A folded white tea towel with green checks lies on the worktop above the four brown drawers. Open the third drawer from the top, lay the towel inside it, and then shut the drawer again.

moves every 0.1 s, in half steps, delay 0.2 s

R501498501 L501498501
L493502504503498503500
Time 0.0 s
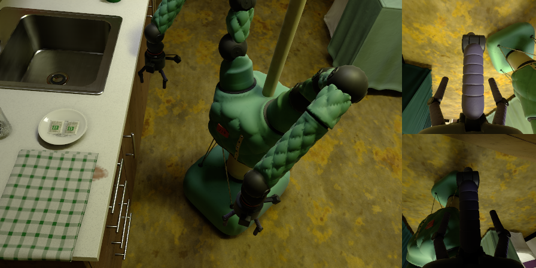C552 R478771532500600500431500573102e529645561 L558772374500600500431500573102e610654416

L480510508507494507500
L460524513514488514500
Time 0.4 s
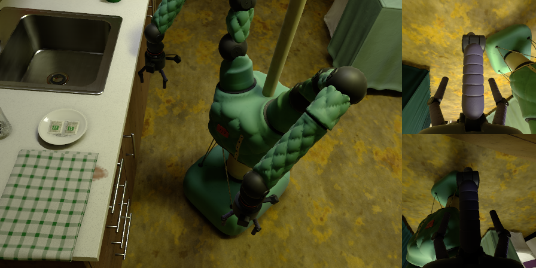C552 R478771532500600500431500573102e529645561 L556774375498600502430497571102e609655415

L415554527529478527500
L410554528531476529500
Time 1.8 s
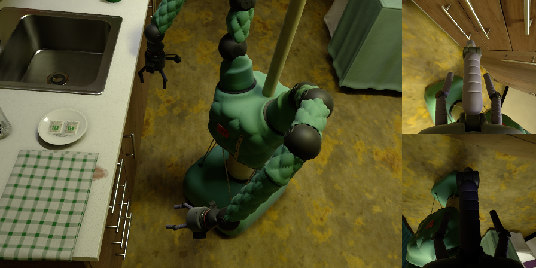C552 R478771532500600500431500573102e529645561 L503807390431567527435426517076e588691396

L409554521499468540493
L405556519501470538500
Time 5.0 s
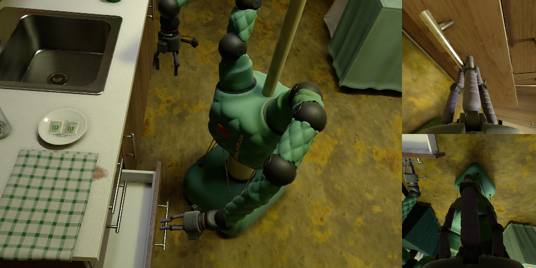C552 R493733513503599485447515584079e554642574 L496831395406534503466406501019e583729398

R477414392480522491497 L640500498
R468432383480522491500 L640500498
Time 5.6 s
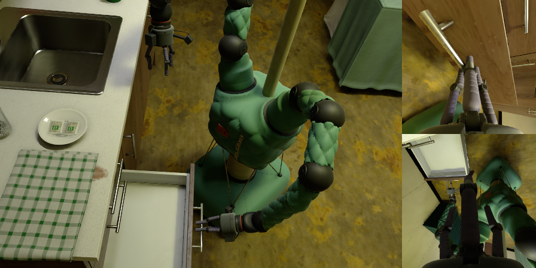C552 R487714486505595469465531589076e543641571 L531831394406534503466406501019e609727392

R449500369483520494500 L606500498
R449502369483520494500 L579500499
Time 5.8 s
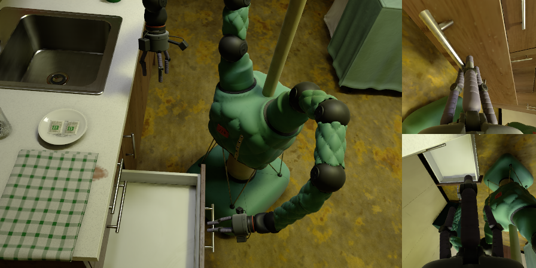C552 R483712475504593464471535589076e536640565 L542831393406534503466406501019e618726391

R449504369483520497500 L557500498
R449504369483518497500 L533500499
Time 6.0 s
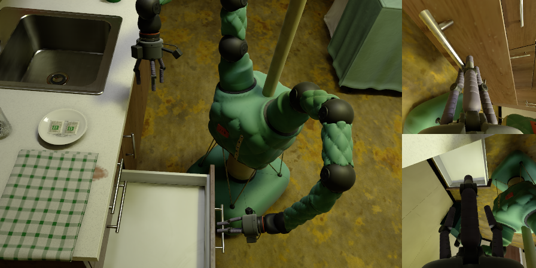C552 R478712464504592460477540589076e530640558 L551831393406534503466406501019e626726392

R447504367483518497497
R446502369482520495500
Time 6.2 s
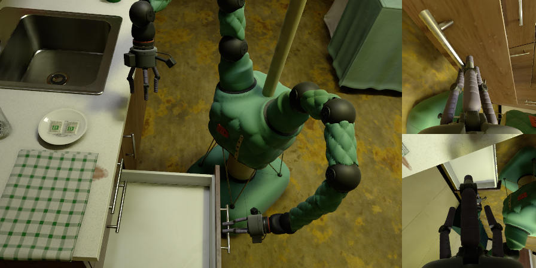C552 R474713453503590456482544588076e524641551 L555831393406534504466406501019e630725392

R449502369482520495500
R449502369482520495500
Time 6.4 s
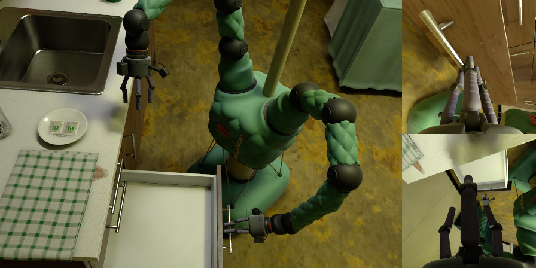C552 R469713442502588452487548587076e519643544 L556831393406534504466406501019e631725392

R447502370483520497500
R447504370485520495500
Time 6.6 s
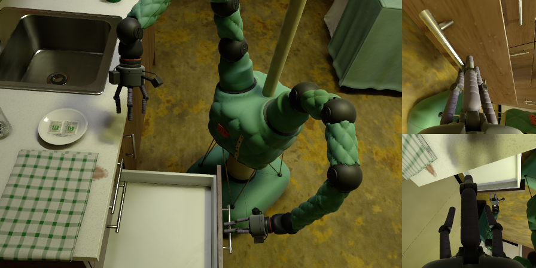C552 R465713431500585448493552585074e515645536 L556831393406534504466406501019e631725392

R449502369483520497500
R449502369482518495500
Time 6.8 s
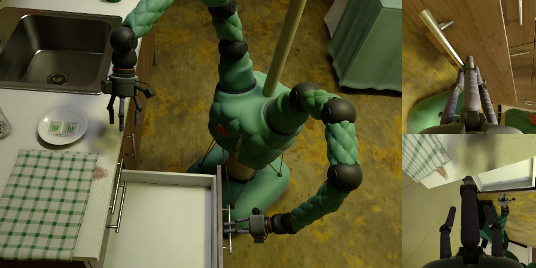C552 R459714417498583444500556583073e509649524 L556831393406534503466406501019e631725392

R447502370482520495500
R447504370482520495500
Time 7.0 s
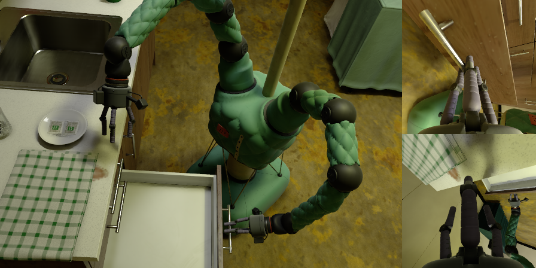C552 R455714406496580440505560580073e505653516 L556831393406534503466406501019e631725392

R447504370485520495500
R450504376485518495500
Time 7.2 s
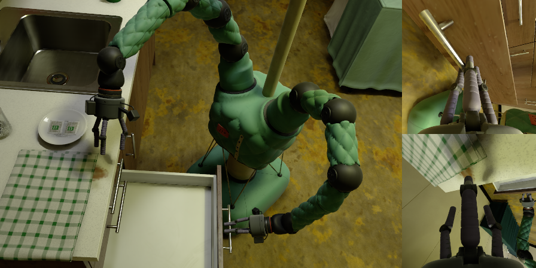C552 R452714398495578438510563577073e504656511 L556831393406534503466406501019e631725392

R453502385486516497500
R462502409487514498500
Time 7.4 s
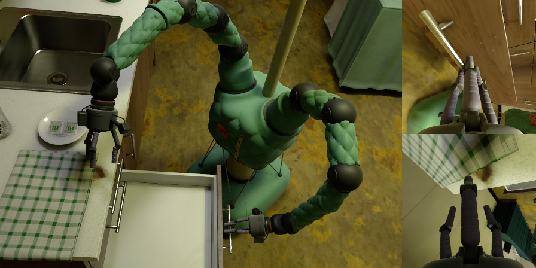C552 R447715387492576435515565574073e501662502 L556831393406534503466406501019e631725392

R472500433489512500500
R484500463
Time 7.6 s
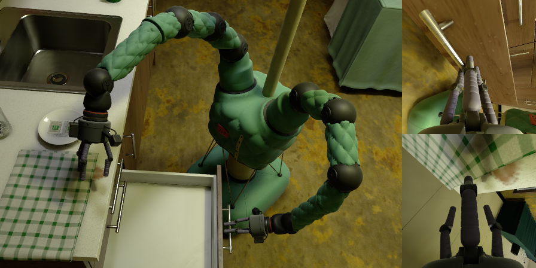C552 R443715378490573433519568571073e499669493 L556831393406534503466406501019e631725392

hold
R497498497
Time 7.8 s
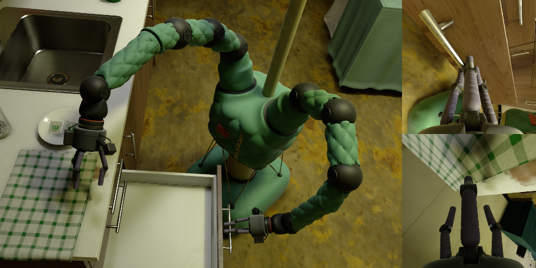C552 R441715372488571431522570568073e498677486 L556831393406534503466406501019e631725392

hold
hold
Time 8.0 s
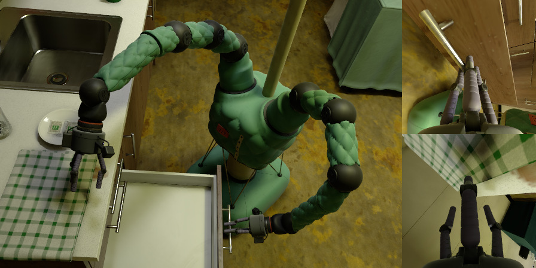C552 R441715371488571430522570568073e498677485 L556831393406534503466406501019e631725392

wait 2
R501496504
R500494506
hold
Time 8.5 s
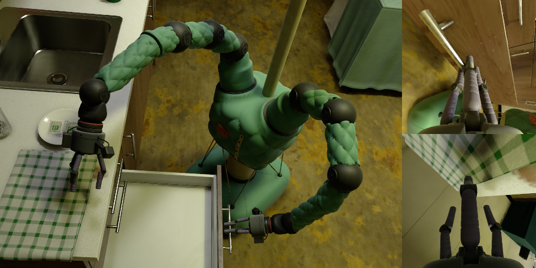C552 R441716371487571430522570568073e498677485 L556831393406534503466406501019e631725392

hold
hold
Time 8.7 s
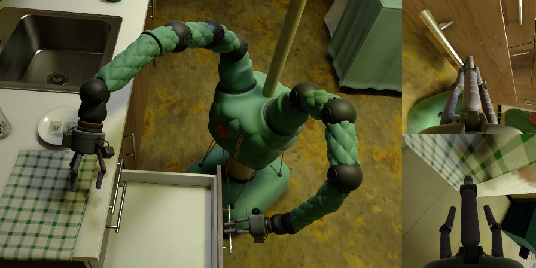C552 R441715371487571430522571567073e498677485 L556831393406534503466406501019e631725392

R497510489
R496524476
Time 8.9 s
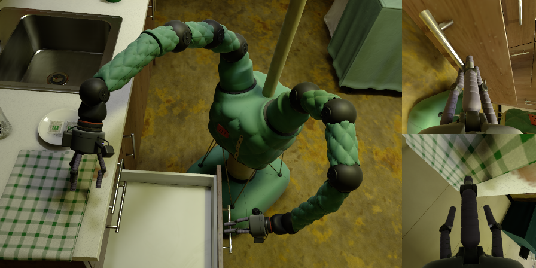C552 R440715371487571430522571567073e498677486 L556831393406534503466406501019e631725392

R495542463
R495548463
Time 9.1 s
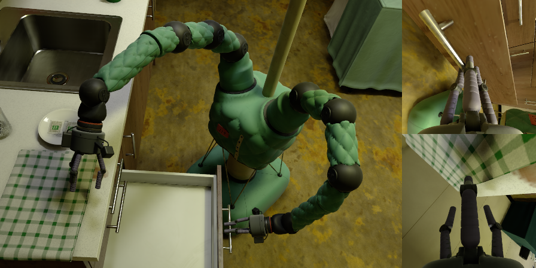C552 R440717369488571430522570568073e498679483 L556831393406534503466406501019e631725392

R496544473
R500538486
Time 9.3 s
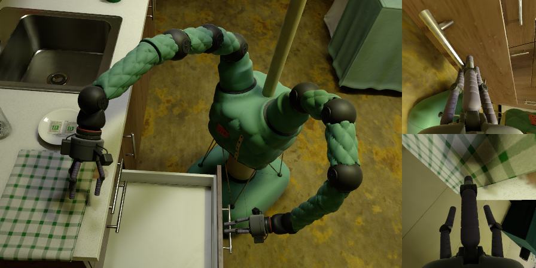C552 R440720367488571430522570568073e498682482 L556831393406534503466406501019e631725392

R516522496500500506500
R537512501501500510500
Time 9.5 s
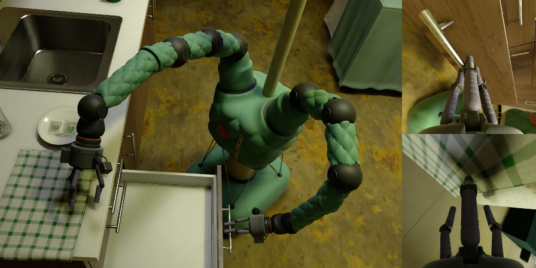C552 R439725364488571431522570568073e497687478 L556831393406534503466406501019e631725392

R562510501503500511500
R578510500505500514500
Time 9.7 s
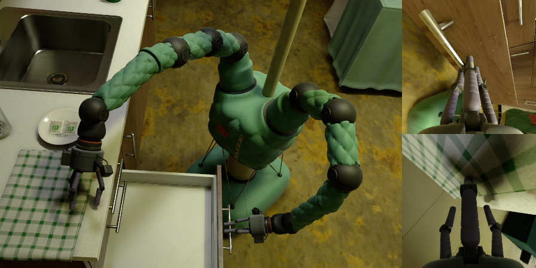C552 R441726364486570430520571568073e498685479 L556831393406534503466406501019e631725392

R578514500508500523500
R576518499511500534500
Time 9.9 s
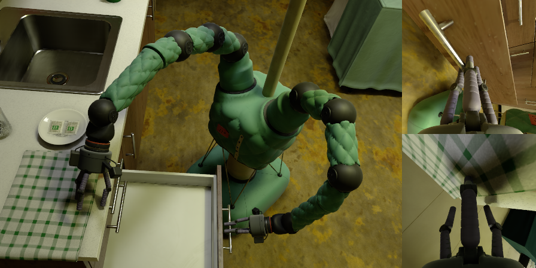C552 R447726364482570431517571568073e501679481 L556831393406534503466406501019e631725392

R568522498512500541500
R561522500512500544500
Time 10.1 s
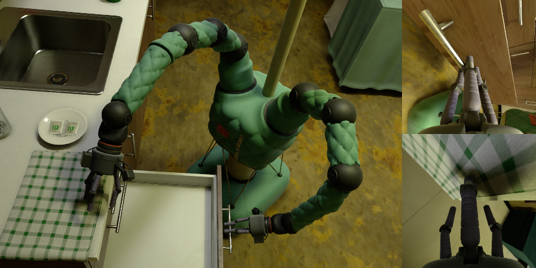C552 R451727363478570432513571570073e503677482 L556831393406534503466406501019e631725392

R548522501512500544500
R535522502510500545500
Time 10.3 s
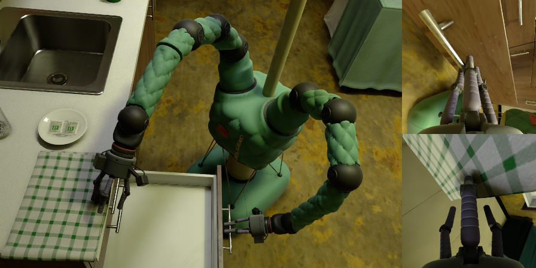C552 R458728363467569435501569573073e510672483 L556831393406534503466406501019e631725392

R518512502512500547500
R501502501512500547500
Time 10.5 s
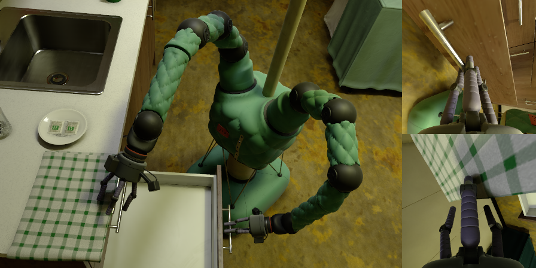C552 R461730363458566438492566575073e513672483 L556831393406534503466406501019e631725392

R482498501510500543500
R466494502508500537500
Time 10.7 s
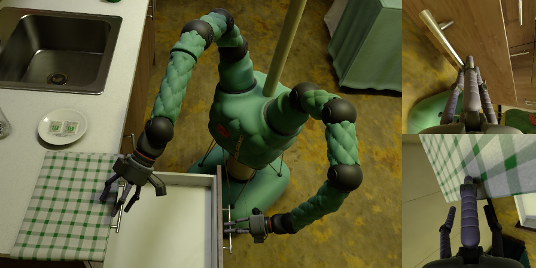C552 R462731363449562440483561577073e516674482 L556831393406534503466406501019e631725392

R457492505503500517500
R456490506499500496500
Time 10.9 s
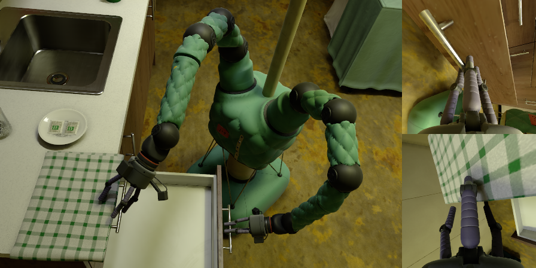C552 R459731363442557441476557579073e517676481 L556831393406534503466406501019e631725392

R463482505493500476500
R473474504491500462500
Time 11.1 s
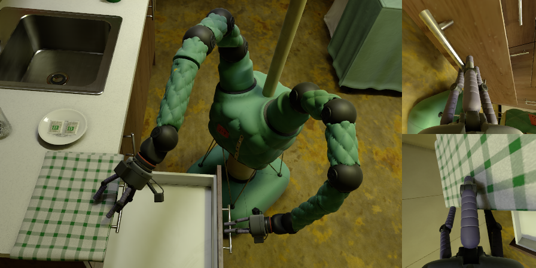C552 R456730363441556442474556579073e517677481 L556831393406534503466406501019e631725392

R480468502490500455500
R483466503488500453478
